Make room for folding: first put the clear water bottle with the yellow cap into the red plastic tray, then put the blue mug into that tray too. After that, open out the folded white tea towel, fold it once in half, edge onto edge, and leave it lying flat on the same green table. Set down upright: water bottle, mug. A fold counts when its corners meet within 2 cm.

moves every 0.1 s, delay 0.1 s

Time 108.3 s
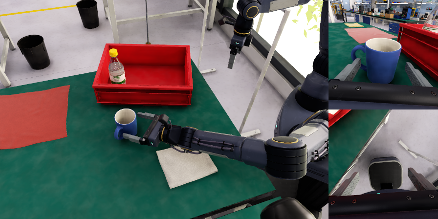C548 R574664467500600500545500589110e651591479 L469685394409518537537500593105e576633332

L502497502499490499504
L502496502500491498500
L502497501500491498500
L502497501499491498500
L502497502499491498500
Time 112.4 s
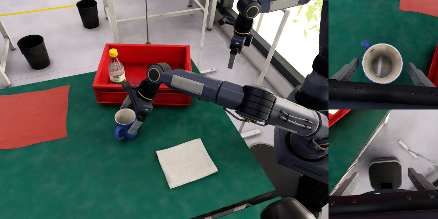C548 R574664467500600500545500589110e651592479 L463683396446582480465500594109e564628370

L496505499500499500492
L495507499
L496507499500500500490
L497504499
L498502499
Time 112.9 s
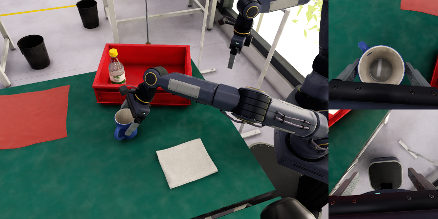C548 R574664467500600500545500589110e651592479 L460686395446582479465500594097e562632371

L499501500
hold
hold
L502499501500500501490
hold
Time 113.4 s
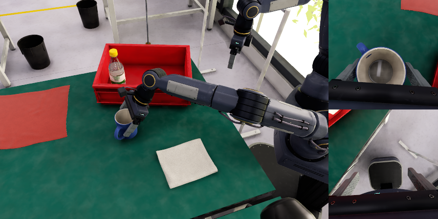C548 R574664467500600500545500589110e651592479 L460687395446582479465500594097e561633371

L501498500500500500500
hold
hold
hold
L501499501500500500492
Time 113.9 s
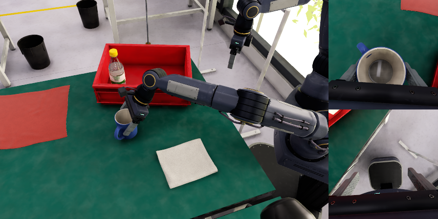C548 R574664467500600500545500589110e651592479 L460687395446582479465500594087e561633371

hold
hold
L501499501
L501499501500500500460
L501499501500500500460
L501499501500500501490
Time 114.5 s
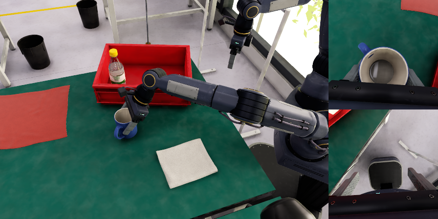C548 R574664467500600500545500589110e651592479 L460687395446582479465501594078e561633371

L501499501500500501490
L501499501501500500490
hold
hold
hold
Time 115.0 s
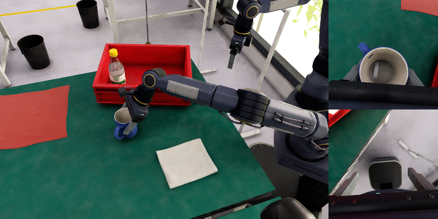C548 R574664467500600500545500589110e651592479 L460687395446582480465500594078e561633371

hold
R501497500e499497500 L502497500e500496502
R501491500e499491500 L502491500e500490502
R502484501e499484500 L501482500e500484502
R502477501e499480500 L501474500e500480502
R502473500e499480500 L502470500e500479502
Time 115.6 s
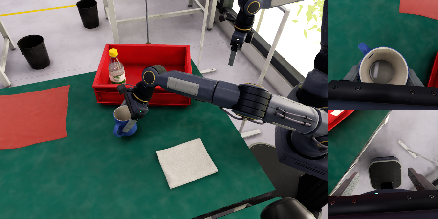C548 R574657467500600500545500589110e651585479 L460681395446582480465500594078e562626372

R501475500e499481500 L502473500e500480501
R501480500e498481500 L502478501e499482501
R501480501e498480500 L501479501e499481501
R502482501e498480500 L502480500e499481501
R502486501e498481500 L502484500e499483501
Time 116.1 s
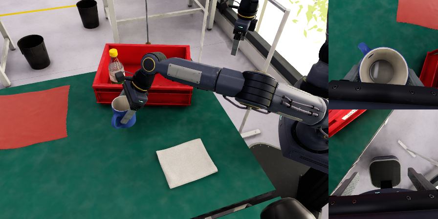C548 R574645467500600500545500589110e651574479 L460669395446582480465500594078e562614371

L502492500
hold
hold
hold
hold
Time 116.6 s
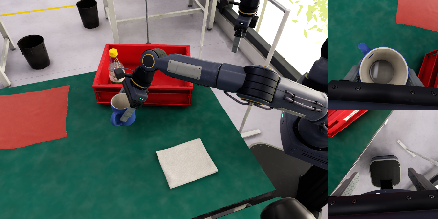C548 R574644467500600500545500589110e651571479 L460667395446582480465500594078e562612371

L502496501499501500500
R501499500 L502494501
L503492501
L503490502
L503488503
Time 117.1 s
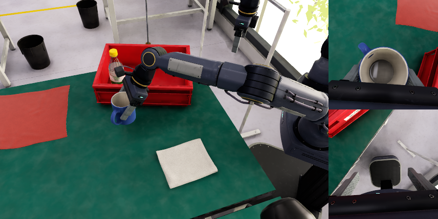C548 R574644467500600500545500589110e651571479 L460665395446582480466500594078e562611372

L504485503500501500500
L505484504
L505483506500501501500
L507483510500502501500
L508482512500502500500
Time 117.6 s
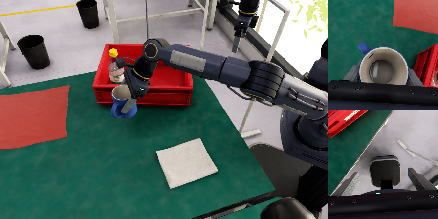C548 R574644467500600500545500589110e651571479 L462658398445581481468500595078e564608372

L509483514500503500500
L509486517500503500500
L509489519500503500500
L509491520500504500500
L509492520500504500500
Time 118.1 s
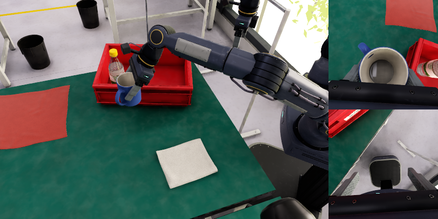C548 R574644467500600500545500589110e651571479 L466651407444582485474500596078e566604375

L509492520500504500500
L508493521500504500500
L508494521500504501500
L508496521500504501500
L508497520500504500500
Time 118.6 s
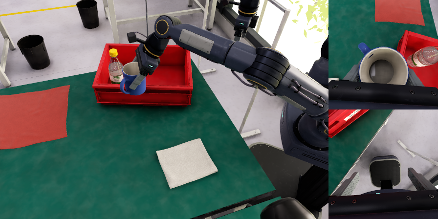C548 R574644467500600500545500589110e651571479 L470649418443581489481500598078e566603378

L509499521500504500500
L509499521500504500500
L508498522500504500500
L507498521500504500500
L507499521500504500500
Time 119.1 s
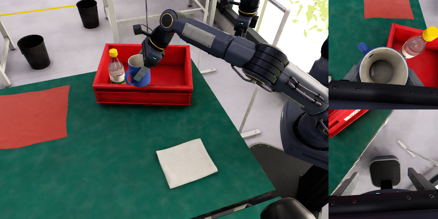C548 R574644467500600500545500589110e651571479 L473649431443582494489500599078e566603383

L506499520500504500500
L506498520500504501500
L507498521500504501500
L507499521500503500500
L507499522500503500500
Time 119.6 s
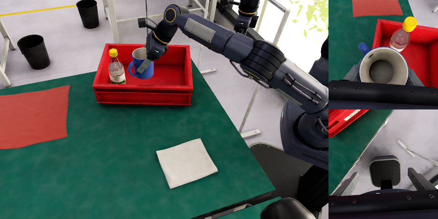C548 R574644467500600500545500589110e651571479 L476650442442582497496500600078e566605389

L507499521499504500500
L507499520500504500500
L507500521500504500500
L507500520500504500500
L508502520500503501500
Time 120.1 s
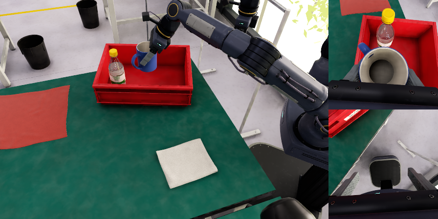C548 R574644467500600500545500589110e651571479 L479650453443582501503501600078e566607395

L508504520500503501500
L507506520500503500500
L506507519500503500500
L505508518500503500500
L505510516500503500500
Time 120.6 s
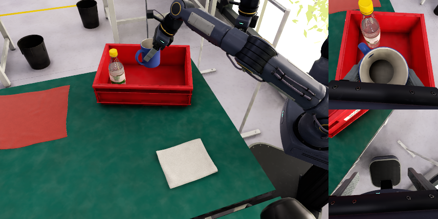C548 R574644467500600500545500589110e651571479 L481655464443582504508501600078e566610402

L505512513
L505515510500502501500
L504517507
L502518504
L502519502
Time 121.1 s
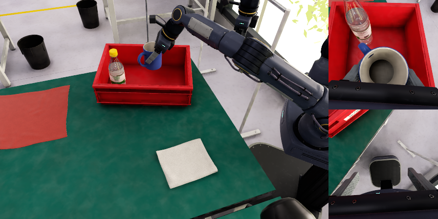C548 R574644467500600500545500589110e651571479 L483665469442581506511501599078e565614404

L502519502
L502520501
L502520500
L501518500
L501514500
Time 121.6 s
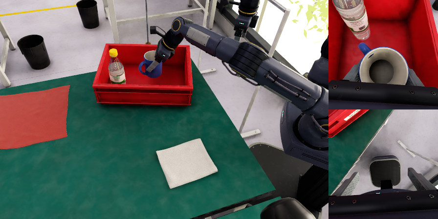C548 R574644467500600500545500589110e651571479 L483676470442581506511501599078e564618404

L502512500
L502511499
L502509499
L502507499
L502505500
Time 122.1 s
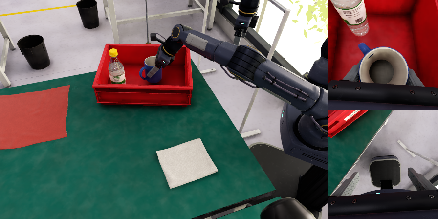C548 R574644467500600500545500589110e651571479 L483682470442581506511501599078e563620404

L501502500
L501500500
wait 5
L501498499
hold
hold
hold
L501499499
L501500499
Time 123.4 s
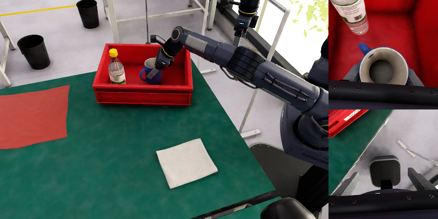C548 R574644467500600500545500589110e651571479 L483683470442581506511501599078e562620404

L501501500
L501500500
L501500499
L501500499
L501500500
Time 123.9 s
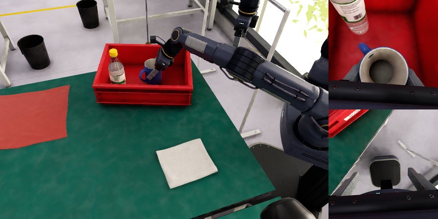C548 R574644467500600500545500589110e651571479 L483685470442581506511501599078e562621404

L502500500
L502500500
L501500499
hold
L501500500
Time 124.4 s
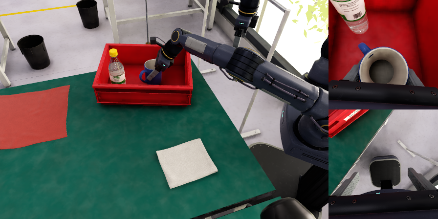C548 R574644467500600500545500589110e651571479 L483686470442581506511501599078e562621404

L502500500
L502498500
hold
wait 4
L501498499500500500509
hold
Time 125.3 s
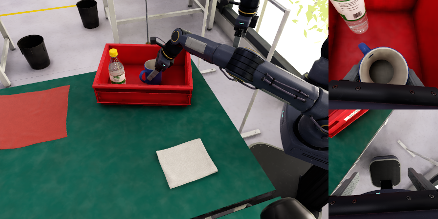C548 R574644467500600500545500589110e651571479 L483686470442582506511501599078e562621404

L501499500500500500514
L501499500500500500510
L502500500500500500507
hold
hold
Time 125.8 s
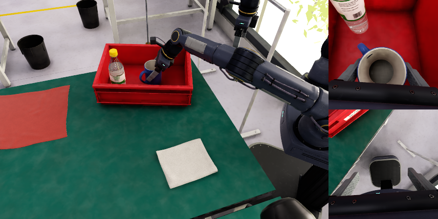C548 R574644467500600500545500589110e651571479 L483686470442582506511501599088e562621404

hold
hold
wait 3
L502496500
L504492501501500499505
L506488501
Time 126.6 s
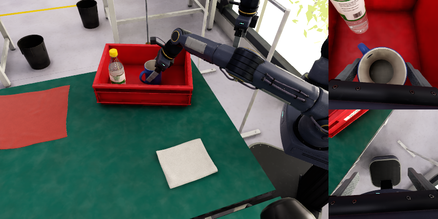C548 R574644467500600500545500589110e651571479 L483685470443582506511500599099e562620404

L508485500
L510481500
L511478499500500500505
L513475496499500500497
L516473494
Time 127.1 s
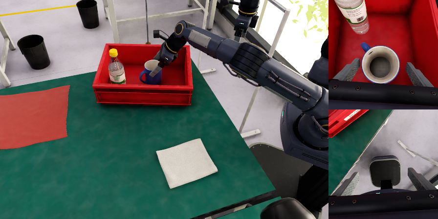C548 R574644467500600500545500589110e651571479 L488675470443582507511500599104e565613401

L516472492500501499500
L516472489500501498507
L515474485500501497500
L516476483500502496500
L517481479499502495500
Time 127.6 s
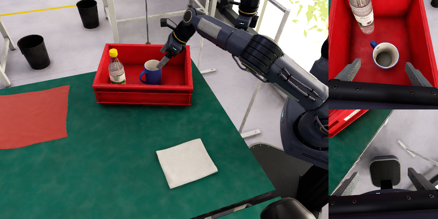C548 R574644467500600500545500589110e651571479 L496661464446584508513500599101e568602391

L518487476499502494500
L518492474499503493500
L516495472499503494495
L515496471498502494500
L516497470498503493491
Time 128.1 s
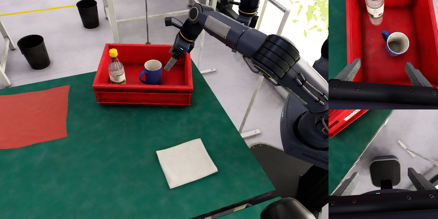C548 R574644467500600500545500589110e651571479 L505655450455589508518500598101e572595377

L515497470499503493500
L514497468499503494495
L514498469498503494500
L513499470498503494496
L513499470498504494500
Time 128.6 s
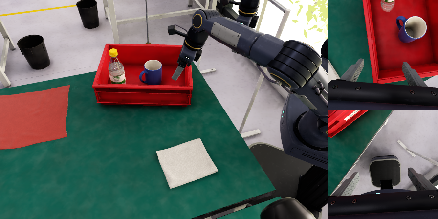C548 R574644467500600500545500589110e651571479 L513654431468594508524500597083e578591363

L513500469498504494495
L513500469498504494500
L512501469498504494495
L512503469498504494500
L512505470498504494496
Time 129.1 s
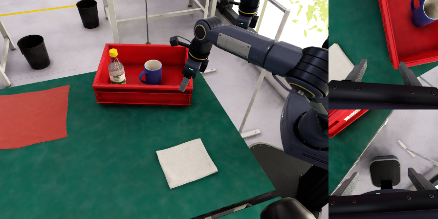C548 R574644467500600500545500589110e651571479 L519655416478597507531500595073e585588353

L511507471498504494500
L511509471498504495495
L510510470498504495500
L509511471498504495495
L509514472497504495500
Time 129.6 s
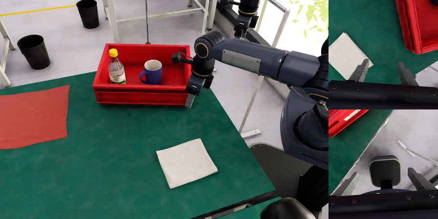C548 R574644467500600500545500589110e651571479 L524660399489599505539500592059e590587346

L509517473497504495496
L508520475498504496500
L508522477498504496495
L507523481498503497500
L505525485499502498495
